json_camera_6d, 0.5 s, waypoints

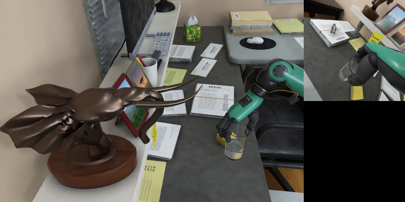R 317 123 883, 8 79 61, -96 23 -17, 65, tips 21 13 153, 30 98 154, 6 99 154. Camera 844, -8 -79 -61
{"arm": {"position": [0.317, 0.123, 0.883], "rotation": [0.275, 0.574, -0.771, -0.958, 0.229, -0.171], "gripper": 0.065, "thumb": [0.021, 0.013, 0.153], "index": [0.030, 0.098, 0.154], "middle": [0.006, 0.099, 0.154]}}

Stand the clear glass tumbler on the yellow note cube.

{"arm": {"position": [0.323, 0.067, 0.951], "rotation": [0.198, 0.591, -0.782, -0.977, 0.187, -0.106], "gripper": 0.050, "thumb": [0.022, 0.031, 0.151], "index": [0.030, 0.086, 0.153], "middle": [0.006, 0.093, 0.153]}}
